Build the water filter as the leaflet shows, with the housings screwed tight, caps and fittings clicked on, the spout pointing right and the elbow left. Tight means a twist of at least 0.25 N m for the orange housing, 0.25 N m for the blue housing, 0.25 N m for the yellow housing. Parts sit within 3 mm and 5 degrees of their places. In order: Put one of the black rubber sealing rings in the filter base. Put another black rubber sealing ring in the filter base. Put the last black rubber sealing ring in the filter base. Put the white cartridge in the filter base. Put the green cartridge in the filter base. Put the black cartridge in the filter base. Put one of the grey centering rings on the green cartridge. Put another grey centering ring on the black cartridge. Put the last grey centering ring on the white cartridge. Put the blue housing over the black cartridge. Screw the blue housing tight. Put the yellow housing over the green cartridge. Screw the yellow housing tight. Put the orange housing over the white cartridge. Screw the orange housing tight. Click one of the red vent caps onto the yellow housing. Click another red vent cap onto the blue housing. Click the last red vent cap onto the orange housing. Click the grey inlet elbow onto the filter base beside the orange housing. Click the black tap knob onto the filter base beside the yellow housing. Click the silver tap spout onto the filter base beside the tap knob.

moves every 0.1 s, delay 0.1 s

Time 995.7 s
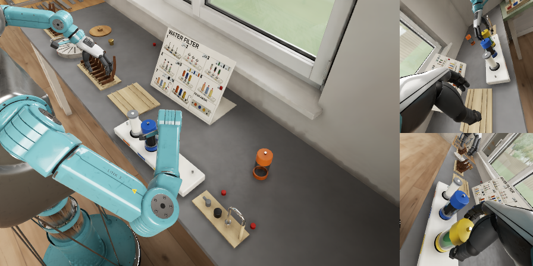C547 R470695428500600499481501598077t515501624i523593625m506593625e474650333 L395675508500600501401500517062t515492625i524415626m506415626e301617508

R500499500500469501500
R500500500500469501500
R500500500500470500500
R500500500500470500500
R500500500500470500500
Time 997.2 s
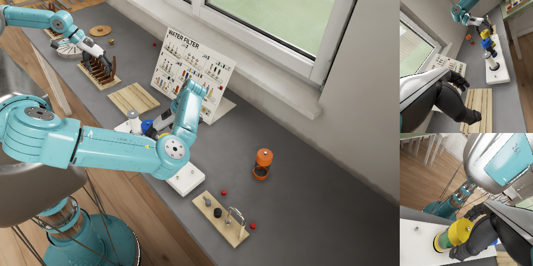C547 R470694428499600500403499476077t515501624i523593625m506593625e480644369 L395675508500600501401500517062t515492625i524415626m506415626e301617508

hold
hold
Rt500506500i500495500m500494500
Rt500511500i500489500m500488500
Rt500512500i500488500m500488500
Rt500511500i500488500m500488500
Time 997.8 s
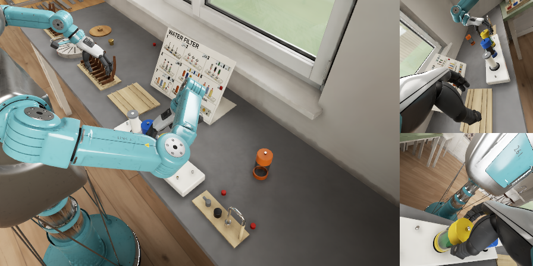C547 R470694428500600500403500474062t515508624i523585625m506585625e480644370 L395675508500600501401500517062t515492625i524415626m506415626e301617508

Rt500505500i500488500m500488500
Rt500497500m500488500
Rt500508499i500497499m500498499
Rt501521498i499494499m500496498
Rt502531495i499491498m500492497
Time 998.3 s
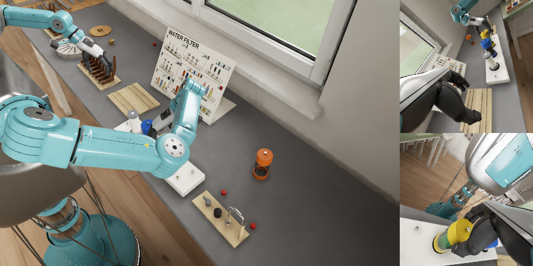C547 R469694428499600500403500474052t515509625i524576626m506575626e480644370 L395675508500600501401500517062t515492625i524415626m506415626e301617508

Rt502527495i499489498m500490497
Rt502528494i499485497m500486496
Ri499484497
hold
hold
R500500500500501500500
